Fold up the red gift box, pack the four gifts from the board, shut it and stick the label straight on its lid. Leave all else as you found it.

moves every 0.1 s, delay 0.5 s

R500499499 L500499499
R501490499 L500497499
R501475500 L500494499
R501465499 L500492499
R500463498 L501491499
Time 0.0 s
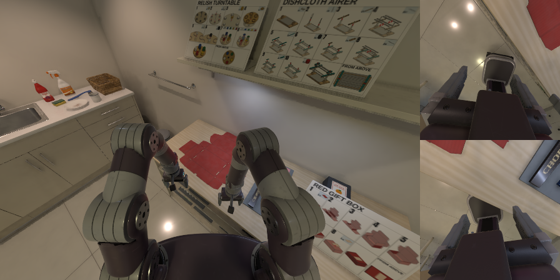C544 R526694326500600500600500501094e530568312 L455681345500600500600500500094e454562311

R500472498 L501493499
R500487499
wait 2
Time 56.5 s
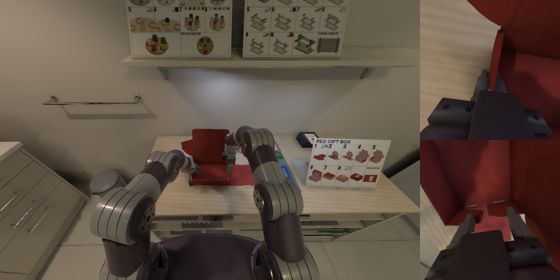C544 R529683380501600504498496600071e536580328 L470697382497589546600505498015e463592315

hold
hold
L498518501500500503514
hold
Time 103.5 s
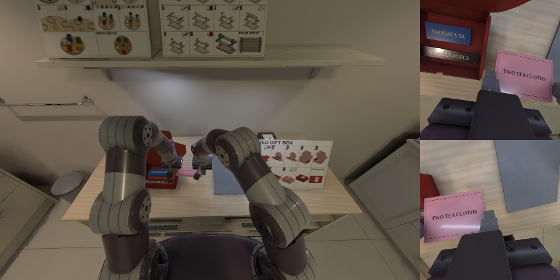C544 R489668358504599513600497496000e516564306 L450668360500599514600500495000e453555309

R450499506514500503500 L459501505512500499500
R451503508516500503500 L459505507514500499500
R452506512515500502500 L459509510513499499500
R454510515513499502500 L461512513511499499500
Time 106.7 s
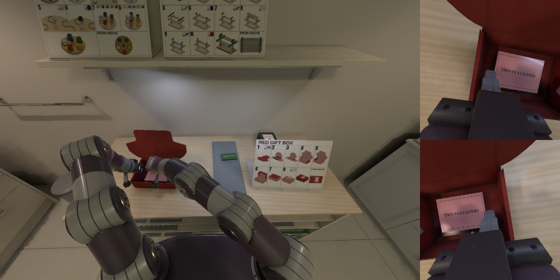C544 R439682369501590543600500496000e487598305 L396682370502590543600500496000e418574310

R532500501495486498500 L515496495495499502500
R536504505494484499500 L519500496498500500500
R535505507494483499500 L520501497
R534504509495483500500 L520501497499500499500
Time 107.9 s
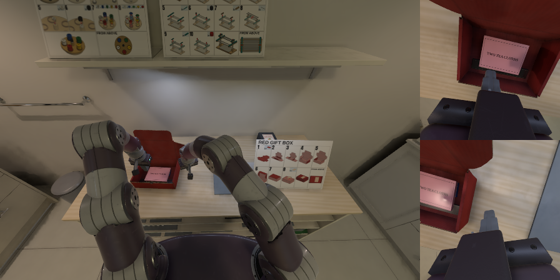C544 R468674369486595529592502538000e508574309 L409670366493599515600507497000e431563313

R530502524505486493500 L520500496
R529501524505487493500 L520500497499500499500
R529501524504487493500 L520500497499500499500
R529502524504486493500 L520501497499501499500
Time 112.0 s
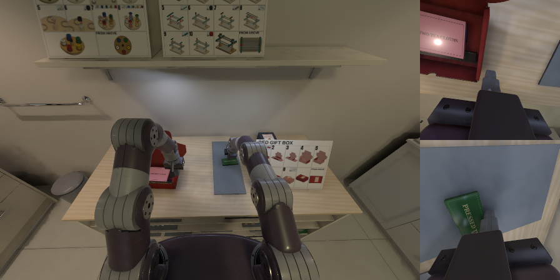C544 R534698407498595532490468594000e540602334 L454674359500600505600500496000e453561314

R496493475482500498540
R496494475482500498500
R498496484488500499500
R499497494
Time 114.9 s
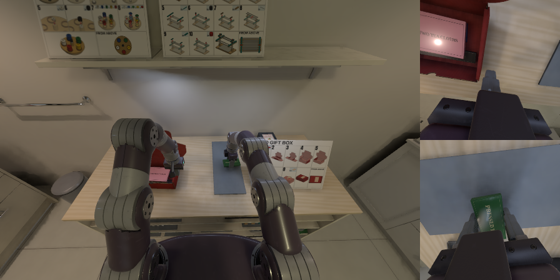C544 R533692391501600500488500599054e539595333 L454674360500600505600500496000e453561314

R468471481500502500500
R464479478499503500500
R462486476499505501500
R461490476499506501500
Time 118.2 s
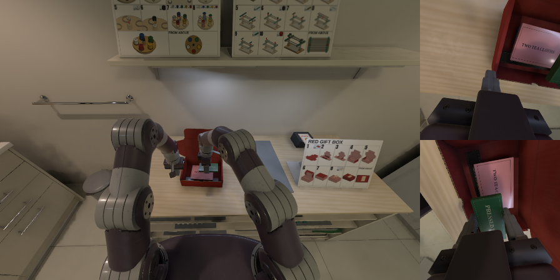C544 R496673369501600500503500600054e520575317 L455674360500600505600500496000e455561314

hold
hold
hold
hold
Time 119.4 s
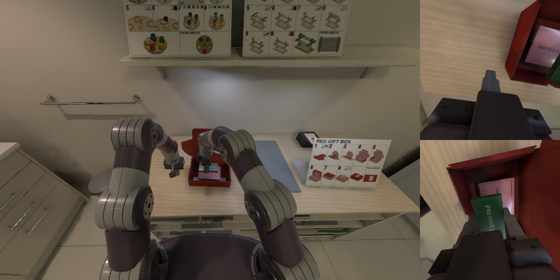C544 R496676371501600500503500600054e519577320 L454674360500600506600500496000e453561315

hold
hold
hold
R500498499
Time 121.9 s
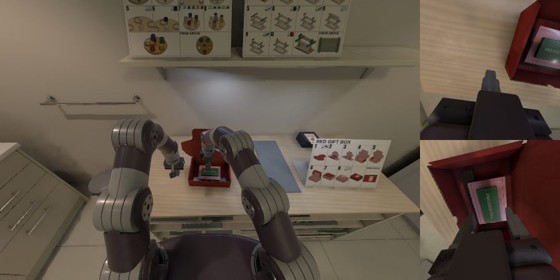C544 R498677376500600500504500600064e520580323 L454674360500600505600500496000e453561314

R527493505511514504500 L496496515511506502500
R528494505511513504500 L495495515510506502500
R528494505510513505500 L495495515510506503500
R528494505510514505500 L496495515511506503500
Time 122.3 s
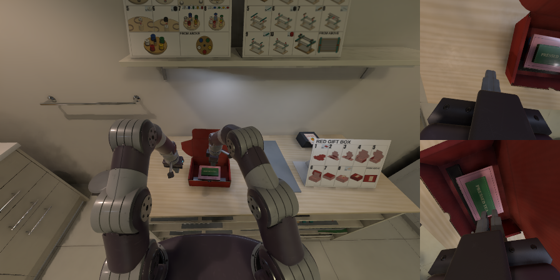C544 R507676378496599512520489597000e525574321 L452673365500598517599502489000e453561313

R528494505510514504500 L496495515511506504500
R527495505510513504500e513491502 L495494514511506504500e499508493
R528494505510513504500e512490504 L495494514510506504500e499515485
R528494504511513505500e513494501 L495494514510505504500e499520480
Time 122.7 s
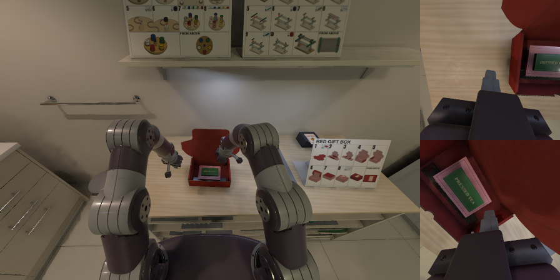C544 R518673380493596529541476588000e532568317 L450671372500595532598507480000e452560313

R529494504511513505500e508498501 L495494514511505505500e499523479
R530494505511512505500 L495494514511505505500
R530493505511512505500 L495494514510505505500
R529493505511512505500 L495494513510505506500
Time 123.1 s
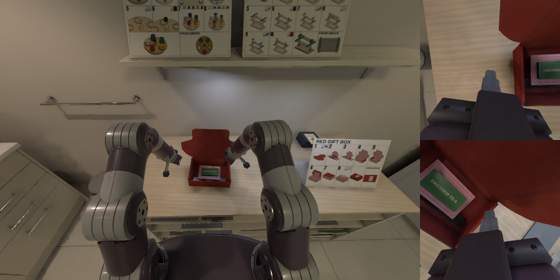C544 R530671383494590544560468573000e538564316 L449670379499588547595516472000e451562311

R528493505511512504500 L495495513510505506500
R525494504509511503500 L496495511509504505500
R521495503508509503500 L497496510507504504500
R518495502507507503500 L496496509507503503500
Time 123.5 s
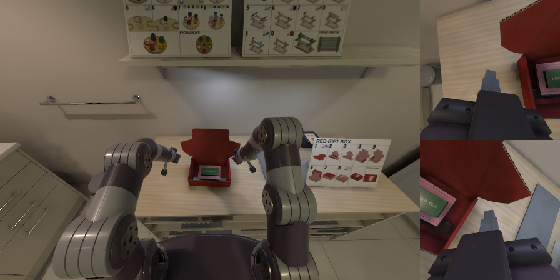C544 R541668385497582557573462557000e544561316 L447667385498581559592525469000e450571303

R510496503504502504500e504501500 L494495509504503501500e496490515
R502498504501497505500e508503498 L499496505501505497500e492467533
R498498504499495505500e509504497 L503498503499506494500
R498498504498493506500e510502499 L505498503498508492500e495488515
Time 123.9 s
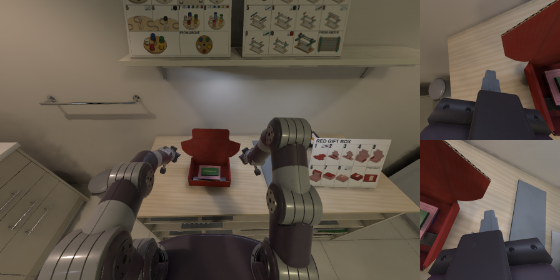C544 R554665388504571570585460536000e550562316 L445665392496571570586538466000e450582296

R497496505498491508500 L504496504497510491500
R497496505498489510500e509502501 L504496505497511490500e482482532
R497496507498489511500e509504499 L505497506496512489500e481488531
R497496507497488511500 L504497506496512489500
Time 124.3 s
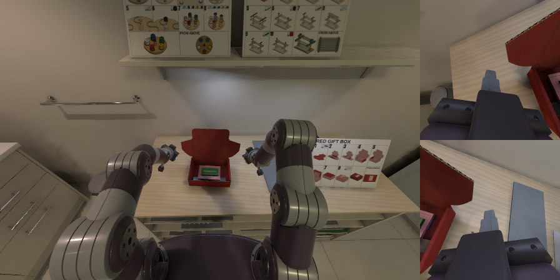C544 R557665390501568573587464532000e553563316 L444664395500568574584540464000e448578302

R497496505497488511500 L503496505497512489500
R497495505498489510500 L504496505497512489500
R495496507498489510500 L504496505497512489500
R493496510498490509500 L506496507497511490500
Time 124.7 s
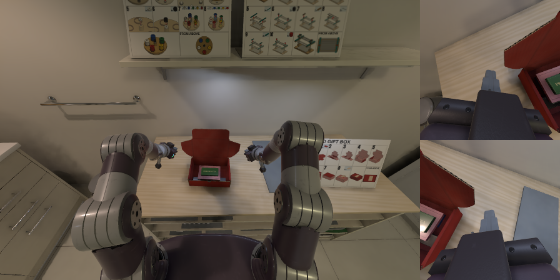C544 R556664393482569570586476546000e558565316 L446664398522569569582525449000e443572312

R490497515498493507500 L512496516498508492500
R489497517499495504500 L514497519499505495500
R493498510500498502500 L509498511
hold
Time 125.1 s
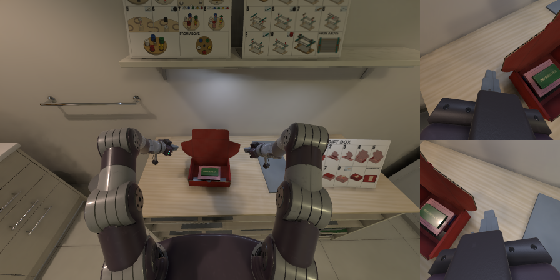C544 R554663395460567563579491560000e565568318 L448663400544568559574509434000e436573319

hold
R501498498
hold
hold
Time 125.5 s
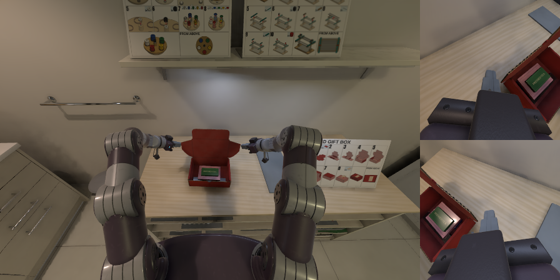C544 R551662402449565556573500568000e567574322 L453662406557565551567499426000e433580324

R500499500 L500499500
R500499500
L499499499
hold
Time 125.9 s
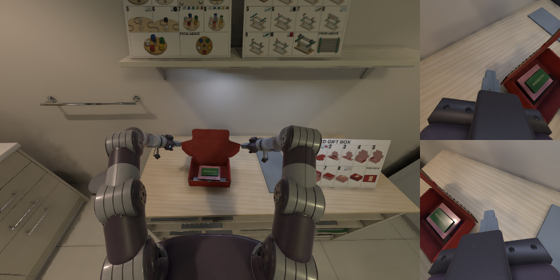C544 R551661402449565557574500567000e567575323 L453662407557565551567500426000e434580325

L500499499
R499499498
R494498493 L503498493
R489497487 L506498485
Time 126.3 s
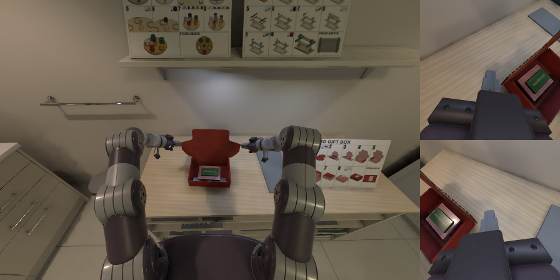C544 R551662402449565556574500567000e567575322 L453662407557565551567500426000e434580325

R490496482 L505497480
R494496479 L503497478
R496498479500502500500 L501498480500497500500
R496499482500506500500 L502500482500493500500
R495500483500508500500 L504500482500492500500
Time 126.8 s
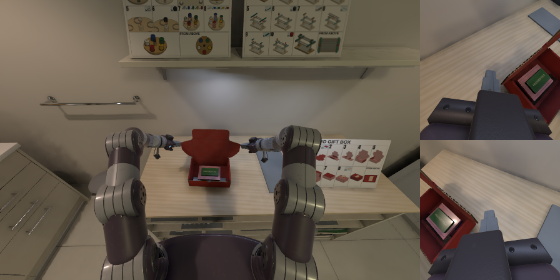C544 R550662401449565557574500567000e566574322 L453662406557565551567500426000e434580324

R492500483500508501500 L507500482500492500500
R488500483500507501500e489494490 L510500482500493499500
R486501484500505500500 L513501482500495499500
R483501487499500500500 L515501484499500500500
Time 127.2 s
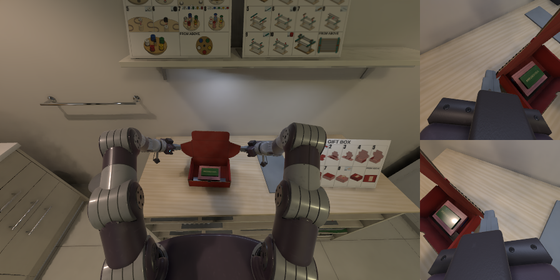C544 R547660394450564558575499566000e565569318 L454661398555564553569500428000e435574320

R482499490499495500500 L516500488499505500500
R482499493500491500500 L517500491500510500500
R483499494500488500500 L516499493500512500500
R489500496500490500500 L511499495500509500500
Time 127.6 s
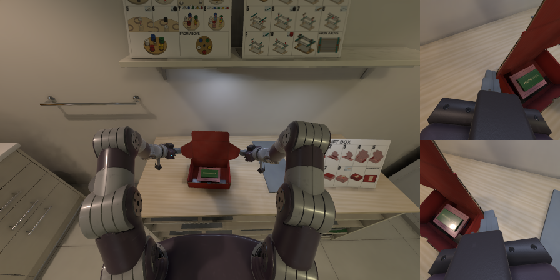C544 R545660387458564564583499556000e561564314 L456660391548564560578500437000e438568314

L505499498500504500500
hold
hold
R499502501501496501533 L500502502501505499533
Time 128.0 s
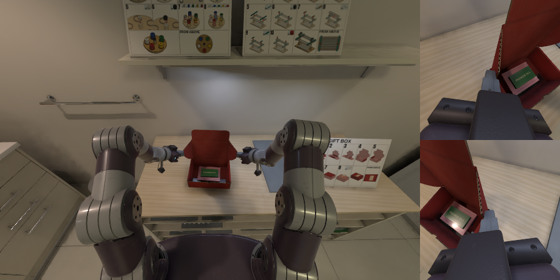C544 R538659382455565562580499560000e558562313 L462659385551564557575500433000e440566312

R499504503502492502500 L500504504502509498500
R499506504502491503500 L500506505502510497500
R499505504502491503536 L500505506502510497536
R498503510503488503500 L502503511502513496500
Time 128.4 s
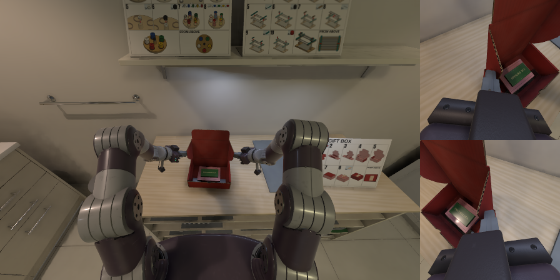C544 R535659381450565557575499566000e558562313 L465659384555564553569500428000e441566313

R496500514503484503500 L505501514503516496500
R491500511502482503500 L510501511502517497500
R485500507502482503500 L516500506502518498500
R481499506502483503500 L520499504502517497500
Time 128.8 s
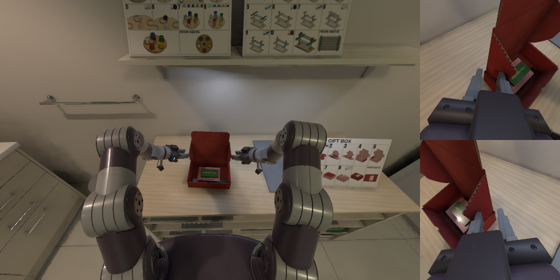C544 R535661383443562554568500573033e561566316 L465661386562562548561500421033e438570317

R479499507502484504490 L522499505501516496490
R476500509502486503500 L525500506501514497500
R476500510501489501471 L525501507501511499463
R479501505 L521501503
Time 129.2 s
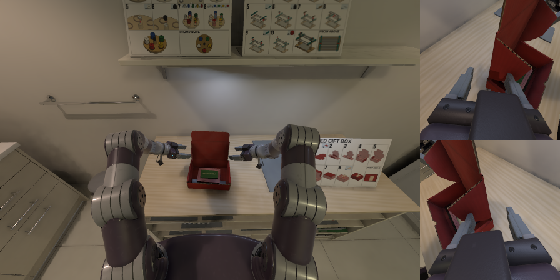C544 R533662387429557541550500586069e564574322 L467662391575557533541500409069e435580324

R485501500501499500490 L515501498500501500490
R491500498 L510499498
R496499500 L505499500
R497499501500500500497 L503499501501500500497
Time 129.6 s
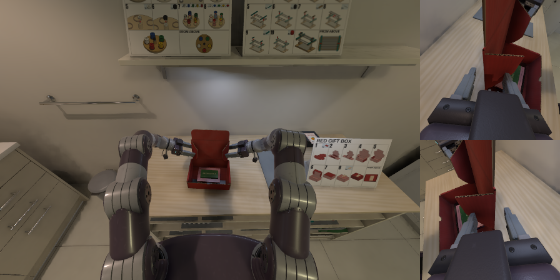C544 R525662391419553523527500596059e562583328 L476662393583554514517500401059e438590330

R498499501500500500540 L502499500501500500540
R499499500500501500540 L501499500501499500540
R500499499500501500540 L500499499500499500540
R501498496500501500540 L499498496500499500538
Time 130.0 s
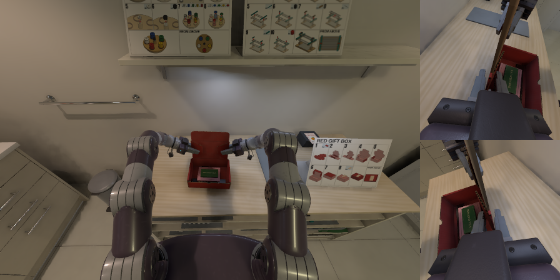C544 R518662392418553519522499598022e559585330 L483663394584554510512500401022e441592331

R501499493500501500532 L498498493
R504499486 L495499487
R510499481 L488499483
R524499481 L474498484
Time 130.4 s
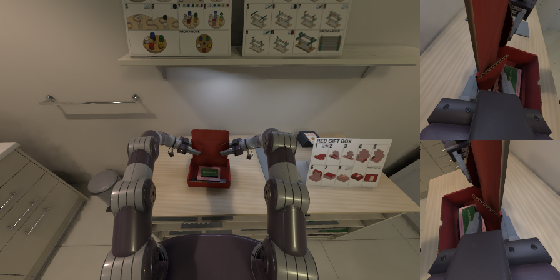C544 R518663392418553519522500598053e558586330 L483663394584553510511500401056e442593331

R538500483 L461499488
R547500486500499500500 L452499491
R547500488 L452499492
R530499492 L469499495
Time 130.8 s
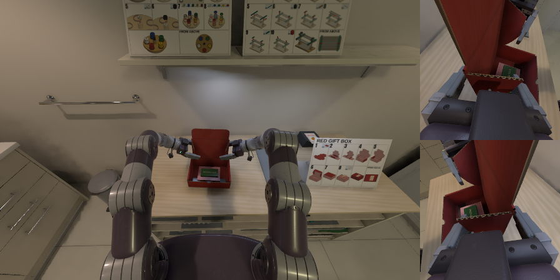C544 R518662389418553519523500597094e559584329 L482663391584553510512500401094e441590330

R511499497 L488500497
L498500499
hold
hold
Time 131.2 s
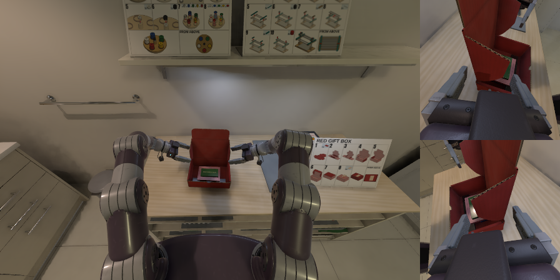C544 R533663382418553520523499597094e568582326 L467663386584553511513500401094e432588328

hold
R500498498 L500498498
hold
hold
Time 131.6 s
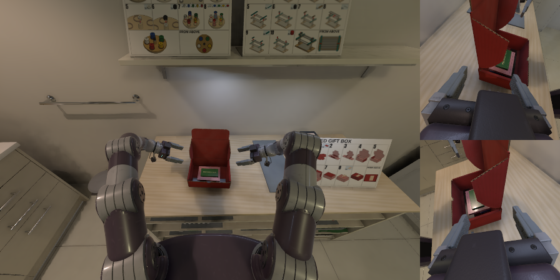C544 R541663381418553519522500597094e572582325 L459663385584553510512500401094e428590327

hold
R500507507501499501460 L502487500507499504460
R501514515501498502460 L504474501514497507460
R502517518500498502460 L506469501516497509460
R502518519500499502460 L506469502515497510460
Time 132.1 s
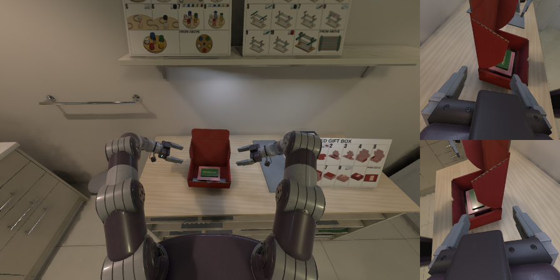C544 R541662380418553519522500598094e572582324 L459662385584554510512500401094e428589327

R501518520501499502460 L506469503515497510460
R500518519501499502486 L505469503516497509480
R497518518501498502500 L507470504516497509500
R494518516501498502500 L509472504515497509500
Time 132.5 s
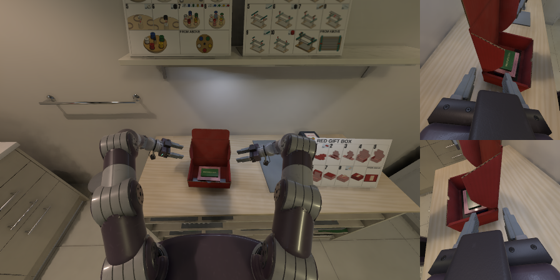C544 R541666385416552517520500598054e573588327 L460656385580557520515514402049e430581323

R490517515501498502500 L512474504515497509500
R487515513501498501500 L515475505516497509500
R481513508501498501500 L524474507516497509500
R476510503501497501500 L534474509516497509500
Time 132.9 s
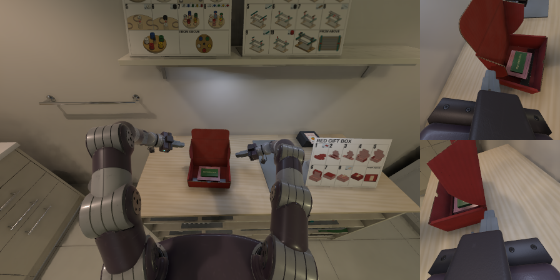C544 R541675393414549515517500599000e573604331 L462643387570561538516539409000e435566314

R474508500501497500500 L542477511516496509500
R475507499501497500500 L546481513516496509500
R477506497500497500500 L547482513516497509500
R480505496500498500500 L547482513516497509500
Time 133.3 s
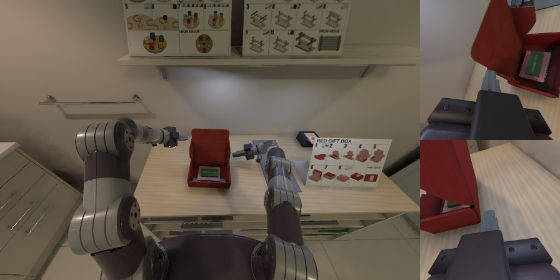C544 R537682400413548511512500599000e570624333 L469632390559559556513561422000e442556304

R484502495 L547483513516496509500
R489501493500499500500 L547487511515496508500
R494500492 L544498507510498505500
R496499492 L540508504
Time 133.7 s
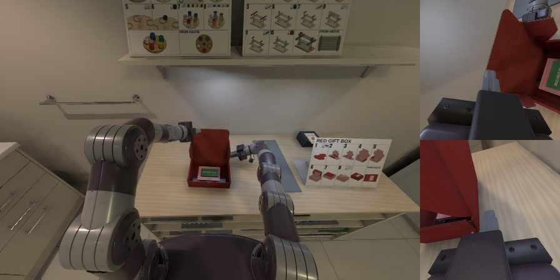C544 R526686400412547506507499600000e564634333 L487622396548551572507579439000e453553298

R497499493e499490500 L530509502e511538501
Re499493501 L514505500e505523500
L503500499501500499500
L500498498
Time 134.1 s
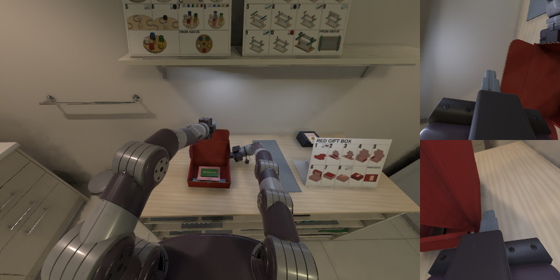C544 R520687398412547504505500600000e561631335 L508617401538540584498591458000e463562294

hold
L500502499
L500508501
Re500502501 L500508496500500499500e501499503
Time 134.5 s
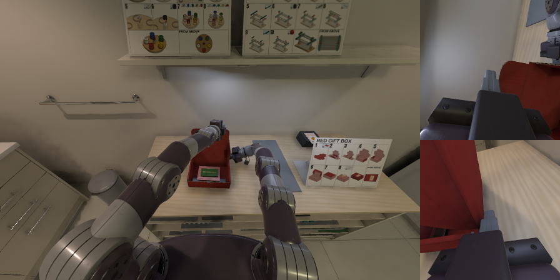C544 R519687397412547505505499600000e560626335 L518620402538539584497591459000e468576293

L499503487e499491495
Re500502500 L499500481500501499500e498488491
Re500502501 L499501482e498491492
L500503485499501500500e498496492
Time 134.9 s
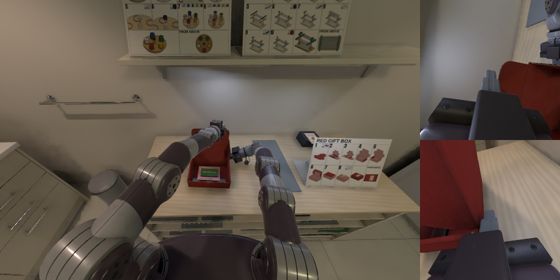C544 R519687397412547504505500600000e560626335 L518621402538538584498591460000e468577293

Re500501501 L500505486499501500500e498496494
Re500501501 L500509484e499493495
L499513483499501500500e499494496
Re500501501 L499519483497502500500e501495499
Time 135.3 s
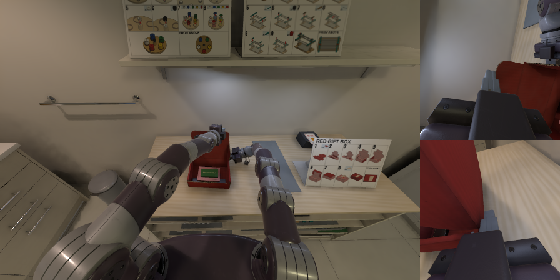C544 R519688397412547504505500600000e560627335 L518623397540537584499592460000e468575291

L499525485495501500500e502497502
Re500499500 L499531488490500501500e504496506
L500532491486499501500e505496507
Re501499500 L500521495485498502530e505495509
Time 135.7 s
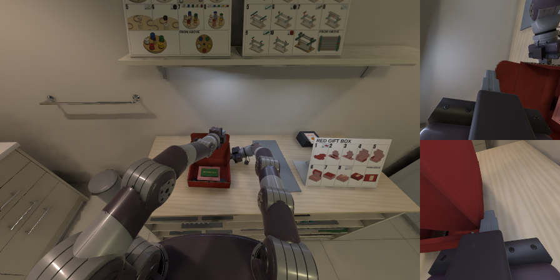C544 R519688397412547504505500600000e561626336 L517623391540536584499592461000e467571288

Re500499500 L500511501484498503500e506491513
Re500499500 L500507507483497503540e508492518
L500505513483496504530
L501507505483496504525
